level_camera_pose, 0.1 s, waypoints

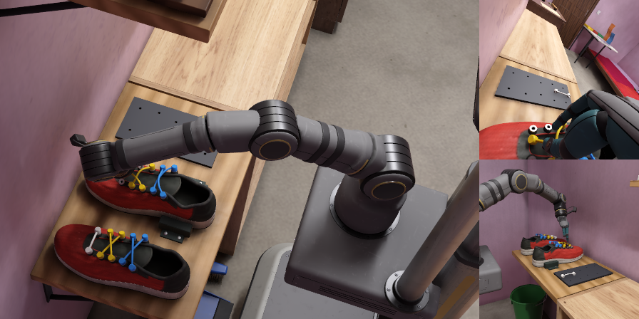R -70 1403 875, -13 98 16, 76 0 65, 7, tips 13 26 104, 13 53 105, 5 37 62. Base. Camera 1515, 9 84 54, 99 -11 0
R483851469487598516576500565007t500500500i500500500m500500500 B500500500

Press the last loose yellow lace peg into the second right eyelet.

R483850469487598515575500566007i499501500m500500501
